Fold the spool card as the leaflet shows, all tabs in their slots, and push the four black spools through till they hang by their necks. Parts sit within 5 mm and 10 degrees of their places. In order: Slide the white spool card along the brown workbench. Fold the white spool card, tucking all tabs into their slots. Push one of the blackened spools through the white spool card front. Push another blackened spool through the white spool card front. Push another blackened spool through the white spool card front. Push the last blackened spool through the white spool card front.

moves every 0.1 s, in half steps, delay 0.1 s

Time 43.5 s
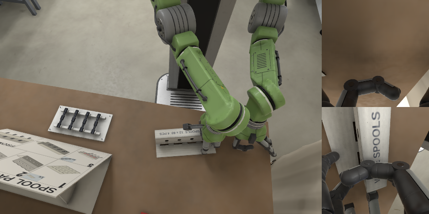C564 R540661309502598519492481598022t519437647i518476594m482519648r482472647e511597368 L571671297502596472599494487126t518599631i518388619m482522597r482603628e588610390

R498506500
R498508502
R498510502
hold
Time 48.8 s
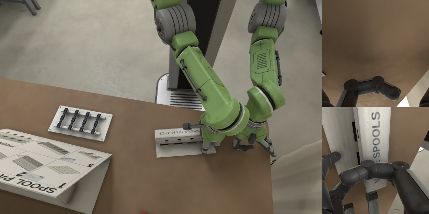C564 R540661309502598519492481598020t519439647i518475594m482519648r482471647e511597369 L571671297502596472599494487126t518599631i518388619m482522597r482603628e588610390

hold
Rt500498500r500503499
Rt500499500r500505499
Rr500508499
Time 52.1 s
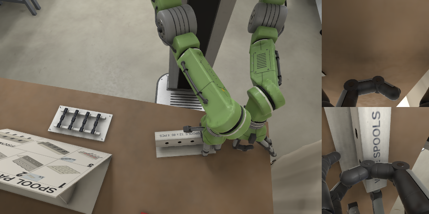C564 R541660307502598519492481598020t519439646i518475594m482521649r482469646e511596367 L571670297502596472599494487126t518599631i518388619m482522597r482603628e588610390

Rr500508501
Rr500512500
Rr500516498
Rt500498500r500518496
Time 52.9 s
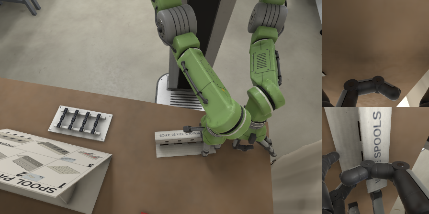C564 R540660307502598519492481598022t519437647i518475594m482522648r482476647e511596366 L571670297502596472599494487126t518599631i518388619m482522597r482603628e587610390

Rr500491498
Rr500491497
Rt500501500r500496497
Rr500504499
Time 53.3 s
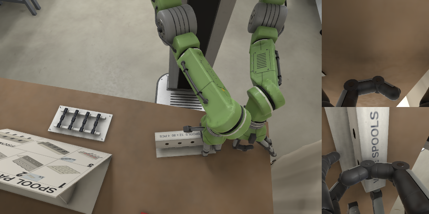C564 R541660307502598519492481598021t519438646i518475594m482520648r482465646e511596366 L571670297502596472599494487126t518599631i518388619m482522597r482603628e587610390

Rt500501500r500507501
Rt500501500r500509503
Rr500508503
Rt500501500r500509503
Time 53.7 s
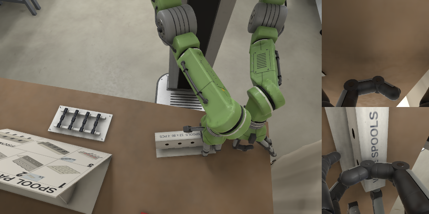C564 R540660307502598519492481598020t519439646i518475594m482520648r482465647e511596366 L571670297502596472599494487126t518599631i518388619m482522597r482603628e587610390

Rr500512501
Rr500515498
hold
hold
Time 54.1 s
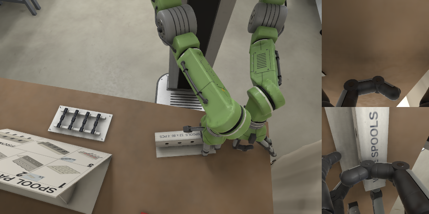C564 R540660307502598519492481598019t519440647i518475594m482520648r482469649e511596366 L571671297502596472599494487126t518599631i518388619m482522597r482603628e587610390

hold
hold
R498500504
R498500510
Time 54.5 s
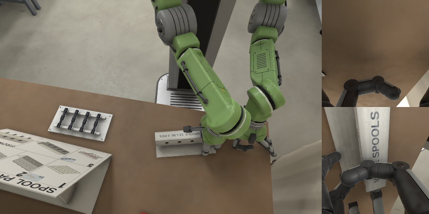C564 R540660307502598519492481598019t519440646i518475594m482520648r482471648e511596366 L571671297502596472599494487126t518599631i518388619m482522597r482603628e587610390

hold
hold
R498504500
R498508500
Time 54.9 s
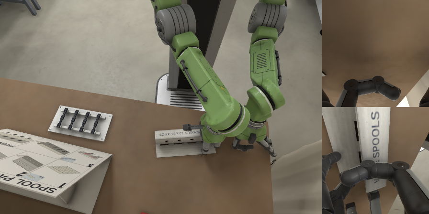C564 R540660308502598519492481598019t519440646i518475594m482520648r482473648e511597368 L571670297502596472599494487126t518599631i518388619m482522597r482603628e587610390

R498508502
R498510502
R498510502
hold
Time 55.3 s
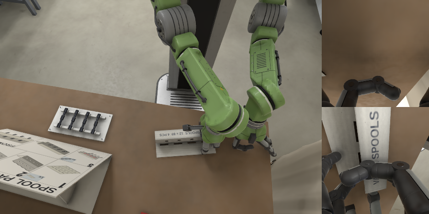C564 R540662308502598519492481598019t519440646i518475594m482518647r482474648e511597368 L571670297502596472599494487126t518599631i518388619m482522597r482603628e587610390

Rt500498500r500491497
Rr500492497
Rt500499500r500492497
R498500500r500494497
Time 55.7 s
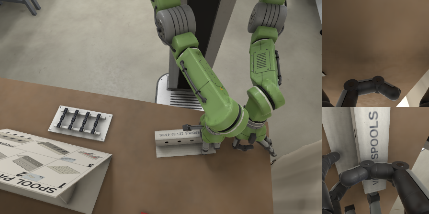C564 R540662309502598519492481598021t519438646i518475594m482517647r482466645e511597368 L571670297502596472599494487126t518599631i518388619m482522597r482603628e587610390

R498496498t500501500r500499500
R498492498r500506502
R498490498
hold
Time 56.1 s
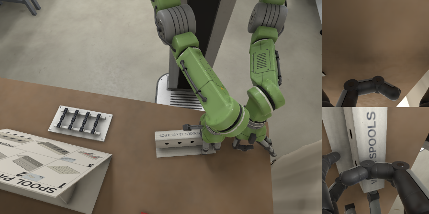C564 R540661308502598519492481598020t519439646i518475594m482517647r482462646e511597368 L571671297502596472599494487126t518599631i518388619m482522597r482603628e587610390

R500496500
hold
hold
Rt500501500r500505500
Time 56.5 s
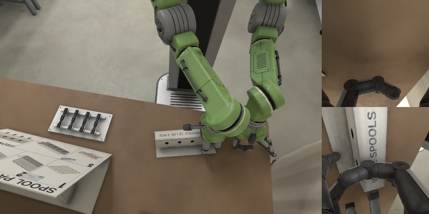C564 R540660308502598519492481598020t519439646i518475594m482517647r482463647e511597368 L571670297502596472599494487126t518599631i518388619m482522597r482603628e587610390

Rr500509499
Rr500513499
Rt500498500r500516498
Rr500517497
Rr500516496
